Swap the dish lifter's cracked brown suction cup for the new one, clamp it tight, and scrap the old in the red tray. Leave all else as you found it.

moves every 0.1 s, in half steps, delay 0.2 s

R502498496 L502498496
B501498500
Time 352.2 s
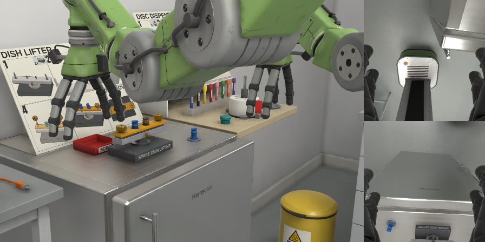C516 R551563512500600500448500415126t518426647i518574647m482574647r482426647e579528445 L456563471500600500552500585126t518574647i518426647m482426647r482574647e495525409

B505491500
B510482500
R500502504 B515474500
B520466500
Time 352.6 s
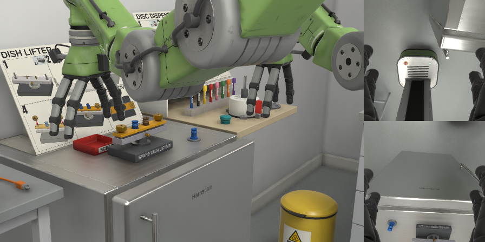C516 R551562515500600501448501415126t518426647i518574647m482574647r482426647e579528450 L456562474500600501552500585126t518574647i518426647m482426647r482574647e495525413

B524459500
B527453500
B530449500
B532445500
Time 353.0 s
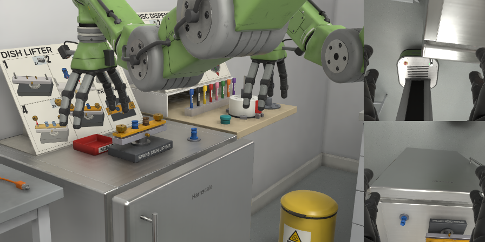C516 R551563536500600500448500415126t518426647i518574647m482574647r482426647e579528470 L456563495500600500552500585126t518574647i518426647m482426647r482574647e495525433

B533443499
B533442499
B533443500
B532444500
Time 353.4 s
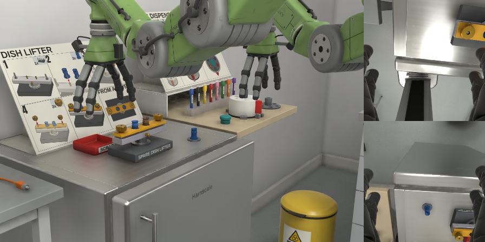C516 R552563564500600500448500415126t518426647i518574647m482574647r482426647e580528498 L457563523500600500552500585126t518574647i518426647m482426647r482574647e496525461

B531448500
B528453500
B524458500
B520464500
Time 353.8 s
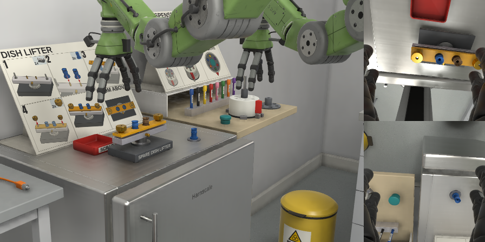C516 R552563591500600500448500415126t518426647i518574647m482574647r482426647e581528524 L457563550500600500552500585126t518574647i518426647m482426647r482574647e496525488

B516473500
B511481500
B506489500
hold
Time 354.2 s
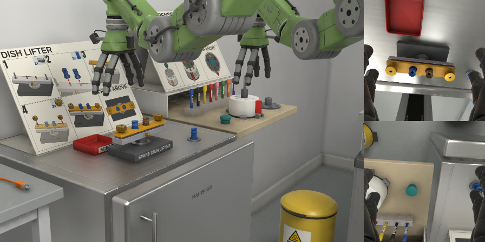C516 R553563606500600500448500415126t518426647i518574647m482574647r482426647e581528538 L458563565500600500552500585126t518574647i518426647m482426647r482574647e497525502

hold
hold
hold
hold
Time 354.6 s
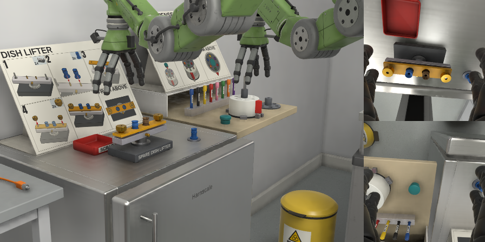C516 R553563605500600500448500415126t518426647i518574647m482574647r482426647e581528539 L458562565500600500552500585126t518574647i518426647m482426647r482574647e497525503

hold
hold
hold
hold
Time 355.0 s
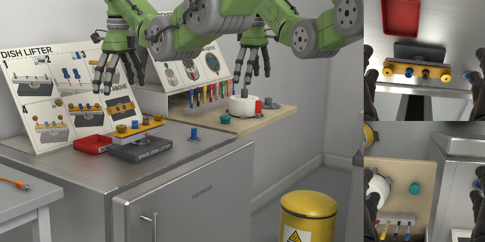C516 R553563607500600500448500415126t518426647i518574647m482574647r482426647e581528540 L458563566500600500552500585126t518574647i518426647m482426647r482574647e497525503

hold
hold
hold
hold
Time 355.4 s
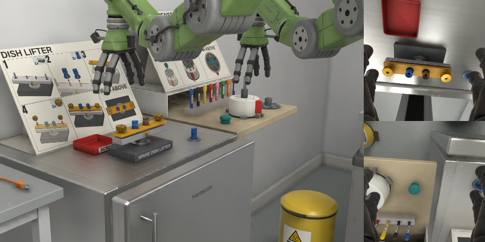C516 R553563606500600500448500415126t518426647i518574647m482574647r482426647e581528539 L458562565500600500552500585126t518574647i518426647m482426647r482574647e497525503

hold
hold
hold
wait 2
L501500494500496500500t500498500i500502500m500502500r500498500
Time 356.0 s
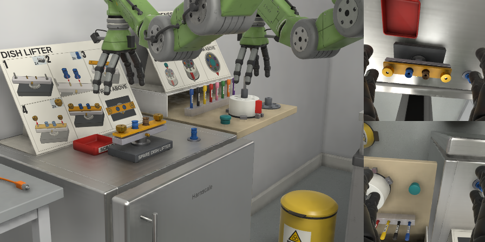C516 R553563606500600500448500415126t518426647i518574647m482574647r482426647e581528539 L458562565500600500552500585126t518574647i518426647m482426647r482574647e497525503

L502500492500492500500t500492500i500508500m500508500r500492500
L505500487500484500500t500488500i500512500m500512500r500488500
L505502482500478500500t500489500i500511500m500511500r500489500
L505506478500474500500t500492500i500511500m500511500r500489500
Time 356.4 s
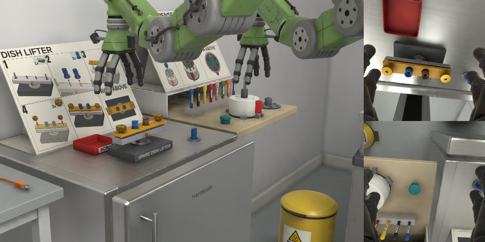C516 R553563606500600500448500415126t518426647i518574647m482574647r482426647e581528539 L458563564500600500547500588117t518566647i518434647m482434647r482566647e497526503

L506504476500470500500t500494500i500511500m500511500r500489500
L506508476500468500500t500495500i500511500m500511500r500489500
L503508477500468500500t500495500i500511500m500511500r500489500
L503508477500468500500t500493500i500511500m500511500r500489500
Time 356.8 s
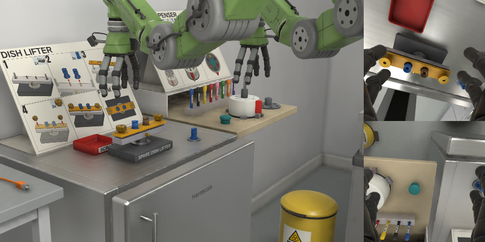C516 R553563606500600500448500415126t518426647i518574647m482574647r482426647e581528539 L459564560500600500526500596094t518557647i518447647m482447647r482553647e498530499

L504506475500468500500t500492500i500511500m500511500r500489500
L504508475500468500500t500491500i500512500m500512500r500488500
L504508475500468500500t500491500i500512500m500512500r500488500
L506508476498468499500t500491500i500510500m500510500r500490500
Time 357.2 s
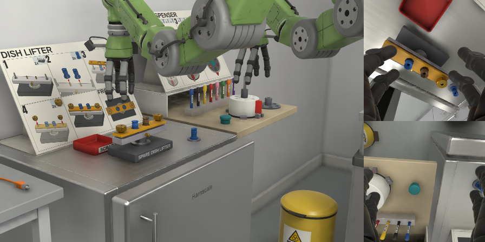C516 R553563606500600500448500415126t518426647i518574647m482574647r482426647e581528539 L460566555500600500502500600072t518548647i518460647m482460647r482540647e500532495

L506510476498468499500t500492500i500505500m500505500r500495500
L507508479500468500500t500490500i500504500m500504500r500496500
L507508479500468500500t500496499i500508498m500508498r500493498
L506508476500468500500t500482496i500528491m500528491r500472491
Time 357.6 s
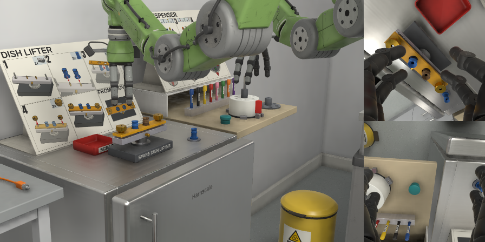C516 R553563606500600500448500415126t518426647i518574647m482574647r482426647e581528540 L461569551500600500478500598052t518537647i518469647m482469647r482531647e502534492

L506508476500468500500t500496500i500499500m500499500r500501500
L506508476500468500500t500489498i500508498m500508498r500491498
L505508478500468500500t500504502i500485504m500485504r500515504
L505506478500468500500r500509502
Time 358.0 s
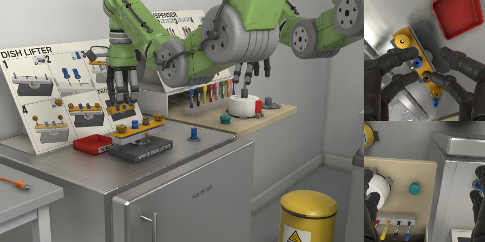C516 R553563606500600500448500415126t518426647i518574647m482574647r482426647e581528540 L462571547500600500455500589031t518526646i518479645m482479645r482521645e504536488

L503506477500468500500
L504508475500468500500
L504506475500468500500t500501500
L504506480498472499500
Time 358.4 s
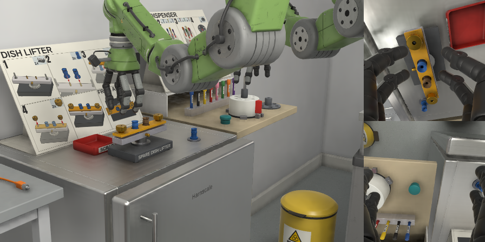C516 R553563606500600500448500415126t518426647i518574647m482574647r482426647e581528540 L463572542499600500434499575042t518529647i518471647m482471647r482529647e505538484

L504506484498476499500
L503506486500482500500
L501504489500490500500
L501502494501496498500
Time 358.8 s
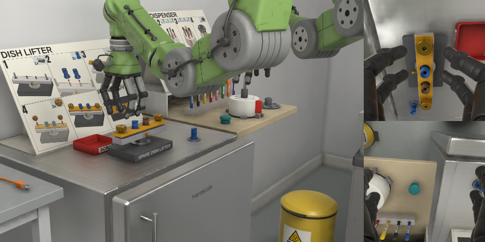C516 R553563606500600500448500415126t518426647i518574647m482574647r482426647e581528540 L463574539499600500422500562043t518530647i518470647m482470647r482529647e507539481

hold
L502498496500500500500
hold
hold
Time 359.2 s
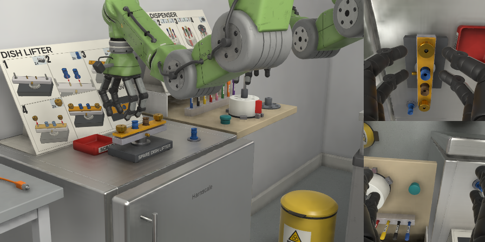C516 R553563606500600500448500415126t518426647i518574647m482574647r482426647e581528540 L463574538500600500420500561043t518530647i518470647m482470647r482529647e507540481

hold
hold
hold
L502498496
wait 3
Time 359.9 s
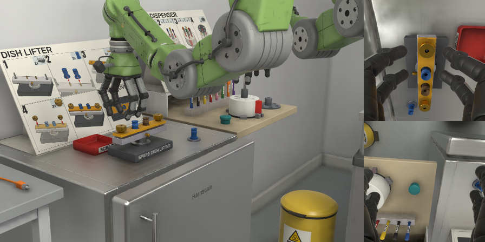C516 R553563606500600500448500415126t518426647i518574647m482574647r482426647e581528540 L464574538500600500420500561043t518530647i518470647m482470647r482529647e507540480

L499500497t500494500i500506500m500506500r500494500
L497502496t500488500i500511500m500511500r500489500
L497506496t500494498i500508498m500508498r500492498e499498497
L497512496t500481493i500528489m500528489r500472489
L497516496t500497500i500503500m500503500r500497500
L495518497t500492498i500511497m500511497r500489497
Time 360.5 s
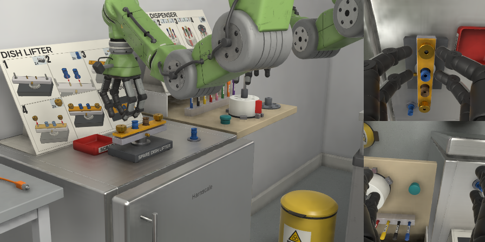C516 R553563606500600500448500415126t518426647i518574647m482574647r482426647e581528540 L463575538500600500421500561025t518521646i518480646m482480646r482520646e507540480

L495518497502498501500t500481491i500524487m500524487r500476487
L498518495t500504502i500494503m500494503r500507503
L500516496r500512505
L502514496
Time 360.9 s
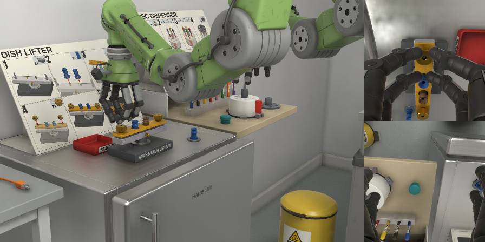C516 R553563606500600500448500415126t518426647i518574647m482574647r482426647e581528540 L462580538500600500420500560000t518507642i518496640m482495641r482505641e507542480

L501510498
L501506498
Le498488499
hold
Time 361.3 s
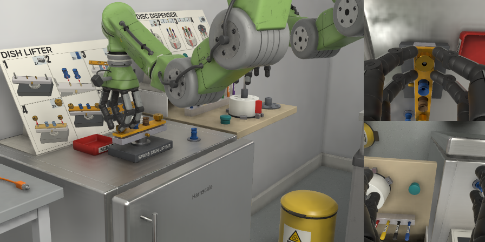C516 R553563606500600500448500415126t518426647i518574647m482574647r482426647e581528539 L462582538500600500420500560019t518518646i518483646m482483646r482517646e507544479

L500498496
hold
hold
hold
